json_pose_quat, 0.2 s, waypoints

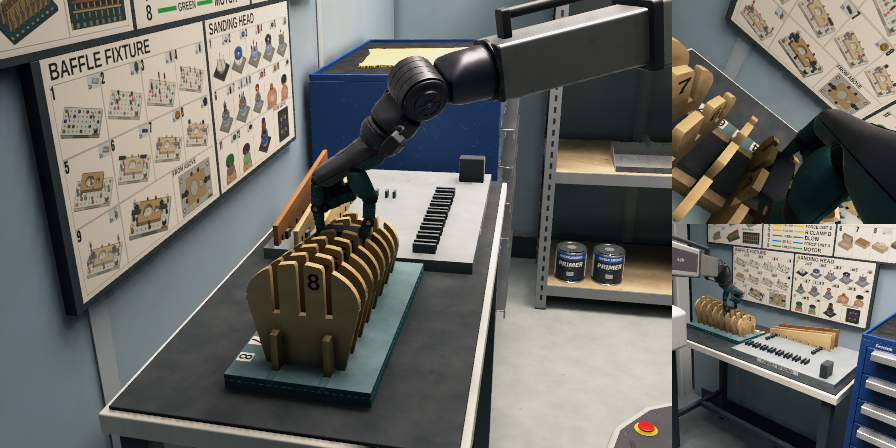R 781 251 139, -1 1 -100, 99 -13 -1, 26, tips 16 14 122, 15 77 123, 7 32 70, -8 29 64, -17 31 57. Base. Camera 625 1204 518, 16 -92 -36, -99 -15 -4
{"arm": {"position": [0.781, 0.251, 0.139], "rotation": [0.004, -0.752, -0.659, 0.000], "gripper": 0.026, "thumb": [0.016, 0.014, 0.122], "index": [0.015, 0.077, 0.123], "middle": [0.007, 0.032, 0.070], "ring": [-0.008, 0.029, 0.064], "little": [-0.017, 0.031, 0.057]}, "base": [0.000, 0.000, 0.000]}

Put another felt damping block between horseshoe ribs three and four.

{"arm": {"position": [0.781, 0.249, 0.122], "gripper": 0.011, "thumb": [0.016, 0.029, 0.119], "index": [0.017, 0.060, 0.121], "ring": [-0.008, 0.029, 0.063]}}
